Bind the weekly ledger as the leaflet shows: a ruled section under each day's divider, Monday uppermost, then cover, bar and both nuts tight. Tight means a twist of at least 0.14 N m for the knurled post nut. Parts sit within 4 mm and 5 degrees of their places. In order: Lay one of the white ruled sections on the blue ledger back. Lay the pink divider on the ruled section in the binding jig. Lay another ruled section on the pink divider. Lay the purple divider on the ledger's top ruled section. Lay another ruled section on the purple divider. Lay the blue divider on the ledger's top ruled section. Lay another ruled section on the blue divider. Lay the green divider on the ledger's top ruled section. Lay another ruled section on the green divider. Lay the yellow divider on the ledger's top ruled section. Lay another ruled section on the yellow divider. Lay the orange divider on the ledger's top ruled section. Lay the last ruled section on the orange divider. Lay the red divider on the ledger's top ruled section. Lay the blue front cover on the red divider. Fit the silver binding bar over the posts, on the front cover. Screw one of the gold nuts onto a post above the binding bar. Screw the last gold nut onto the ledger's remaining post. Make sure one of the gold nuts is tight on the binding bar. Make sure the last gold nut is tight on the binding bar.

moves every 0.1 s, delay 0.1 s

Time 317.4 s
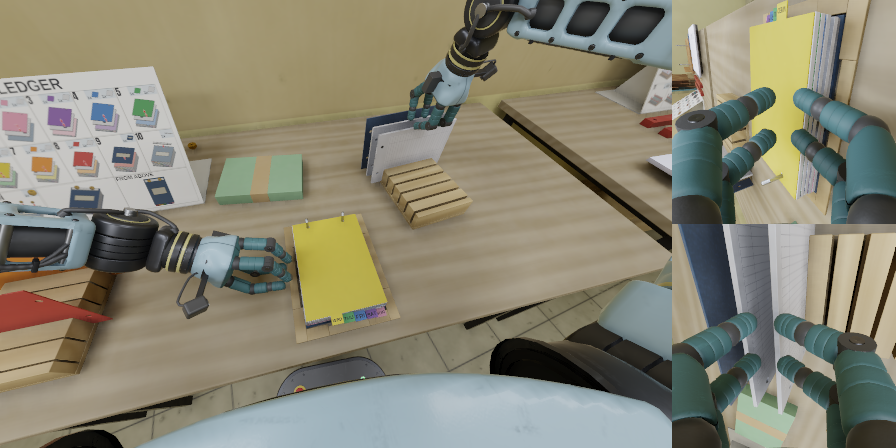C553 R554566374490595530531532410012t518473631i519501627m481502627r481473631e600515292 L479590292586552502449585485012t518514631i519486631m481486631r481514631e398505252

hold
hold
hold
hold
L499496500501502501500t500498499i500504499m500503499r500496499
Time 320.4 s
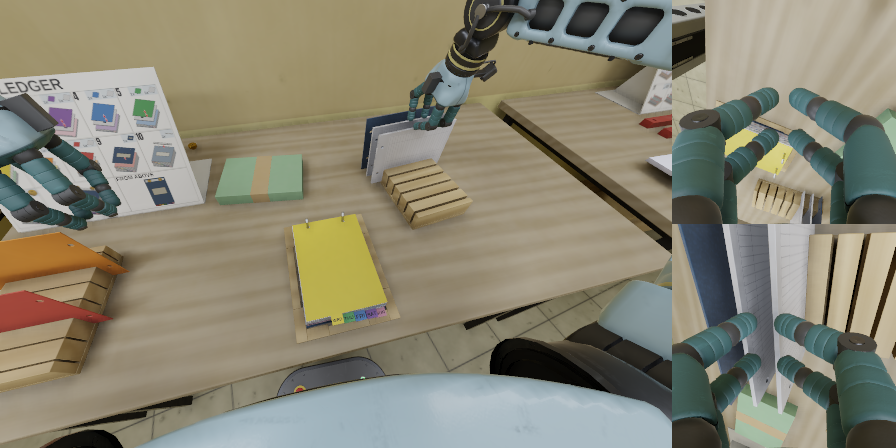C553 R554567374490595530531532410012t518473631i519501627m481502627r481473631e600515292 L419553298518598488455519587007t518511631i519489631m481488631r481511631e395501230

L442500495507513508500
L438503495506511507500
L435506494505510506500
L434507493504509506500
L433508493504509506500
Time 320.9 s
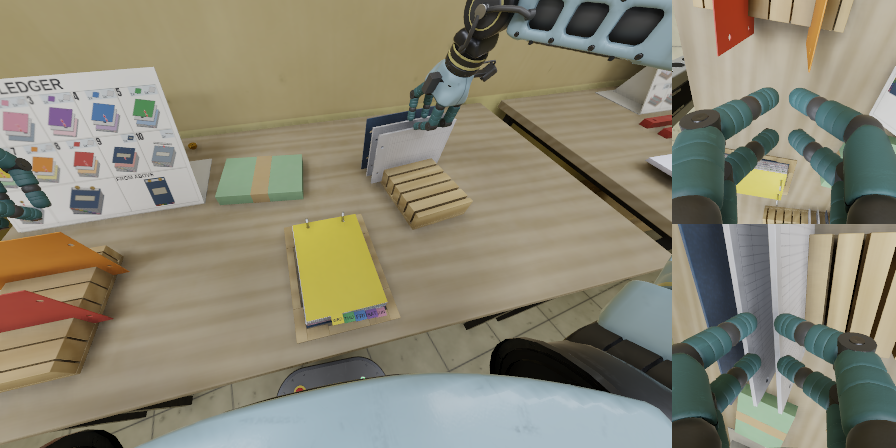C553 R554566374490595530531532410012t518473631i519501627m481502627r481473631e600515292 L395554297509599495468508594007t518511631i519489631m481488631r481511631e389509224

L434508493504509506500
L439511494504509506500
L449514495504507505500
L464519496503505504500
L478522497502504503500
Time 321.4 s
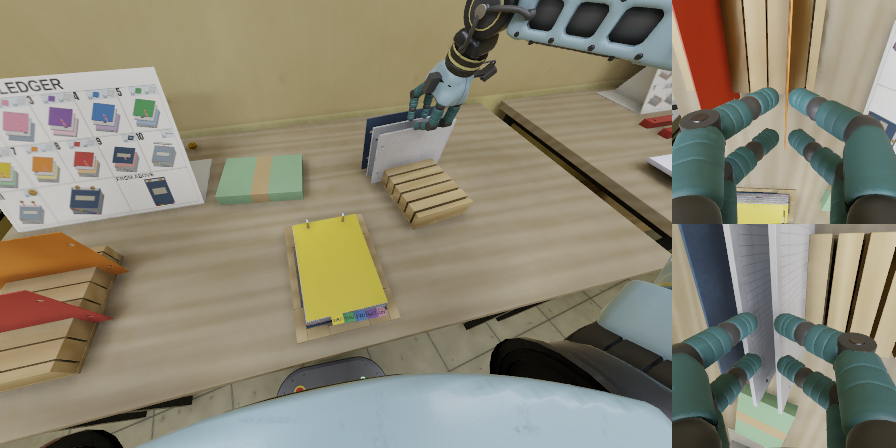C553 R554566374490595530531532410012t518473631i519501627m481502627r481473631e600515292 L372558296502600500477501597007t518511631i519489631m481488631r481511631e384516221

L490521498
L497517498
L500510499500500501500
hold
hold
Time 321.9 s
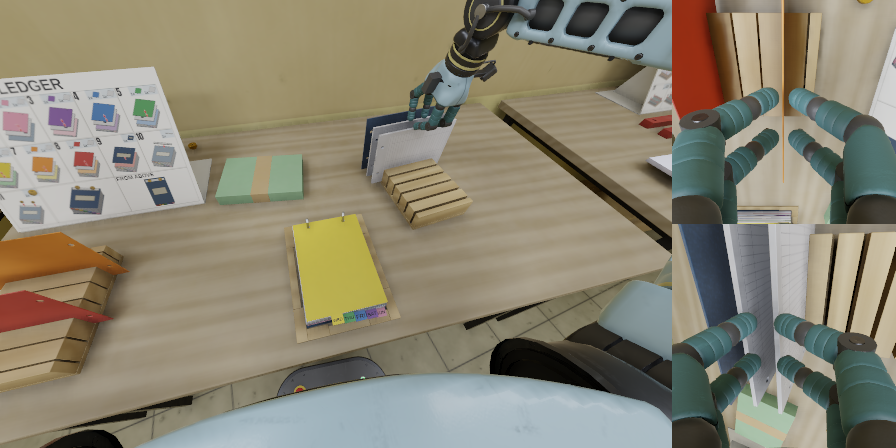C553 R554566374490595530531532410012t518473631i519501627m481502627r481473631e600515292 L369565295501600500479500598007t518511631i519489631m481488631r481511631e383519220

hold
hold
R501502498
R502506498
R502513498
R502518499
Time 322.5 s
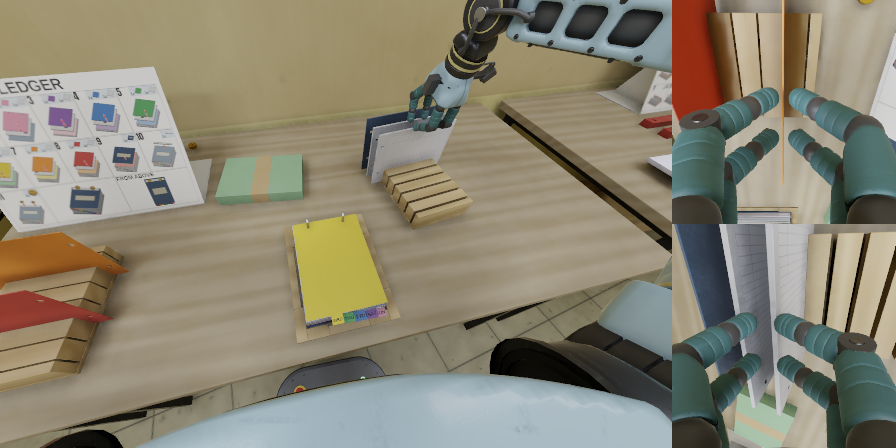C553 R554568373491595530531532410012t518473631i519501627m481502627r481473631e601516292 L369565295500600500479500598007t518511631i519489631m481488631r481511631e383519221

R501519500
R501516499
R501511499
hold
hold
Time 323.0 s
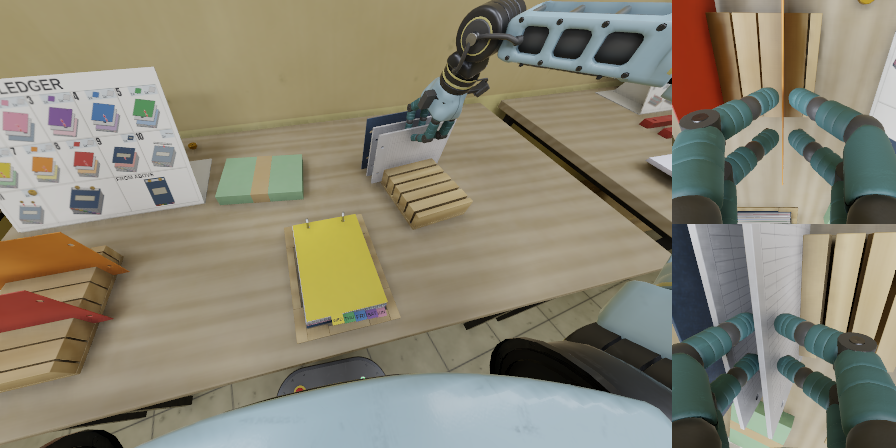C553 R555574373491595530531532410012t518473631i519501627m481502627r481473631e601517292 L369565295500600500479500598007t518511631i519489631m481488631r481511631e383519220

hold
hold
Rt500512501i500496496m500495495r500506501
Rt500513501m500495496r500508501
Rt500514500r500508501
Rt501515497i500497497m500497498r500509499
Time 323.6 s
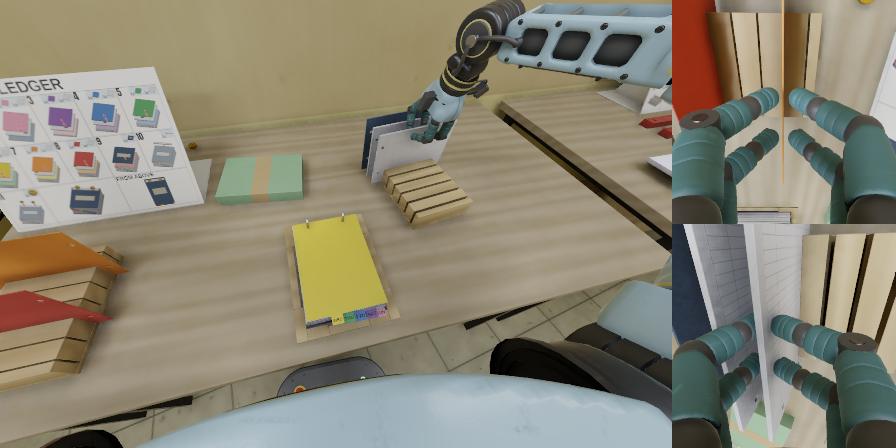C553 R555574374490595530531532410000t518483632i519499625m481499624r481480632e601517292 L369565295500600500479500598007t518511631i519489631m481488631r481511631e383519221

Rt501517496i500495495m500495497r500510498
Rt501516496i500493495m500493496r500510498
Ri500490493m500490494r500510498
R501500498i500488492m500489492r500511497
Rm500488492
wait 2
R501497498
R501493499
R500484499
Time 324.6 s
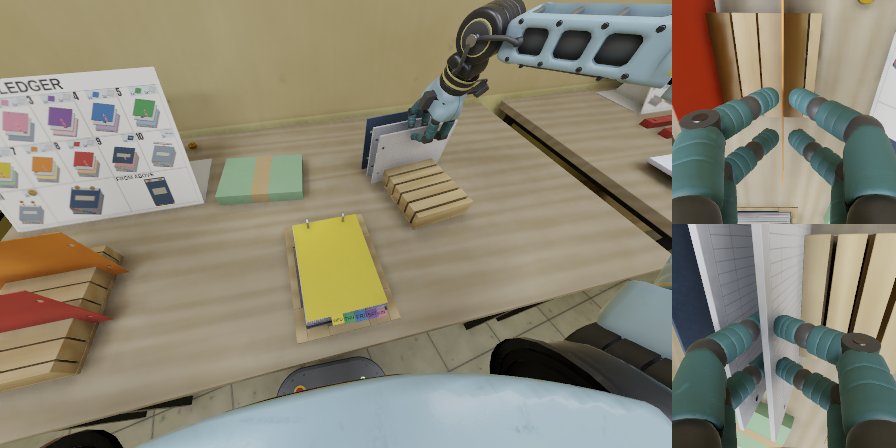C553 R555574374490595531531532411000t519486634i519500624m481500624r481485632e601517292 L369565295501600500479500598007t518511631i519489631m481488631r481511631e383519220

R500474499
R500465499e495493499
R499459499
R499459496499502501500
R497463491497503502500
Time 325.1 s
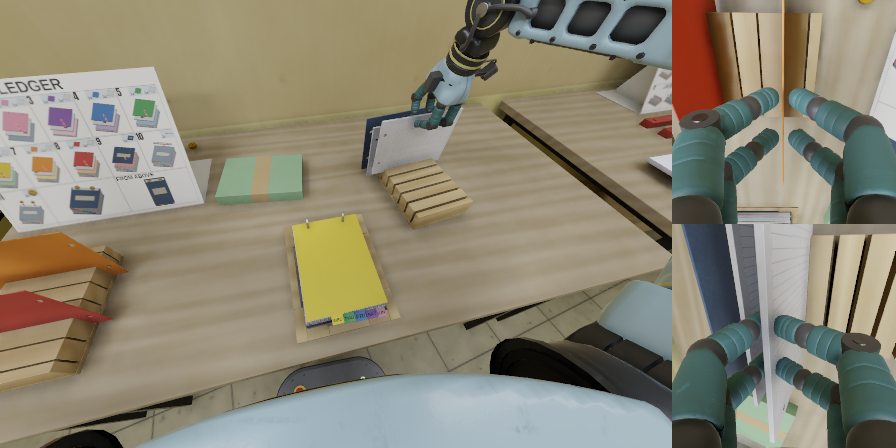C553 R554563374490595531531532410000t519487634i519500624m481500624r481485632e600514291 L369565295500600500479500598007t518511631i519489631m481488631r481511631e383519220

R495473484493506504500i500496498m500497498
R492483478490509505500i500493497m500495498
R490491474487511506500i500492497m500493497
R488496471486513507500i500492497m500491496r500511496
R488499469485513508500i500491497m500490495
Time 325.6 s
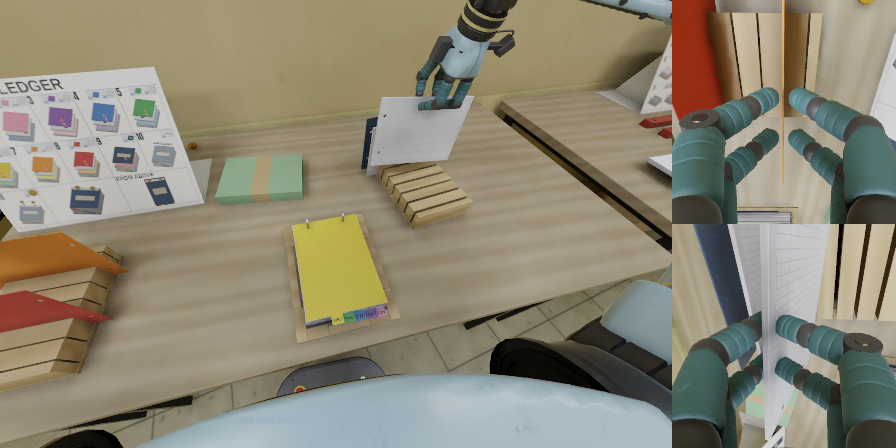C553 R551554367487597521520523405000t519488633i519501625m481500625r481485632e598511290 L369565295500600500479500598007t518511631i519489631m481488631r481511631e383519221

R489501468485513508500i500491496m500489494
R489502468484513509500
R489502468484513509500e507505498
R488502468484513509500
R489503469484513508500
